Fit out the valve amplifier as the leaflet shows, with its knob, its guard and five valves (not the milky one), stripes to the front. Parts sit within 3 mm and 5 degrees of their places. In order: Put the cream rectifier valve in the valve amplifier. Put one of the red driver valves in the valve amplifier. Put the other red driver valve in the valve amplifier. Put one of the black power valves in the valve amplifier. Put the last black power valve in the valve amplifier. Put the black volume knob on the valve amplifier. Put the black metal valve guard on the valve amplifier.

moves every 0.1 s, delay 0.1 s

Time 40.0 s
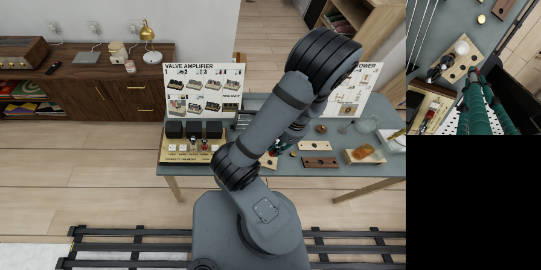C557 R575669340501600501596500470027e547547318

R466480505499497501500
R461482505500497501500
R457484504500497500500
R454486505500496500500
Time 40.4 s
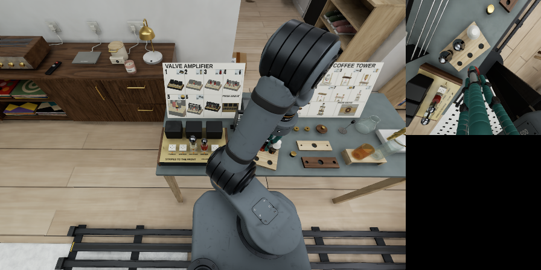C557 R560659342500600500597500474027e533542312

R452488506500496501500
R451491507500496501500
R450492507500496501500
R449493506500496501500
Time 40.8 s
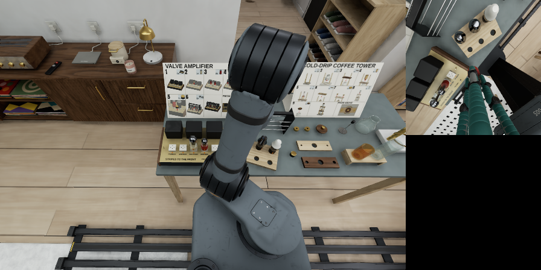C557 R539654344501600500598499480027e519540306

R449493506500496501500
R452494507500496501500
R454496508501496501500
R454497509501496502500
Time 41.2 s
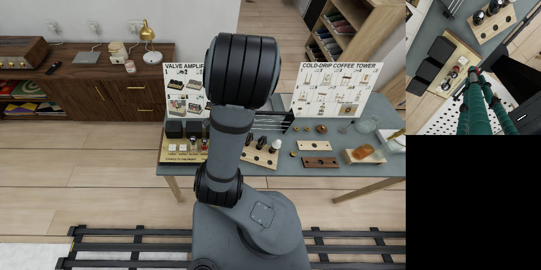C557 R517651347501600500599499486027e510540302

R453497508500496502500
R453498507500496501500
R455500506500496501500
R459500505501496501500e482507503
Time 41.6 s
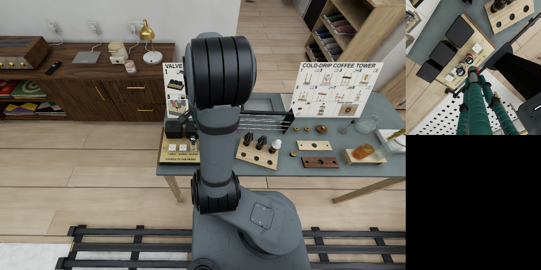C557 R497650350501600500600499492027e502541303

R464501505501497501500
R467506505501497501500
R471512506
R481517504500499501500
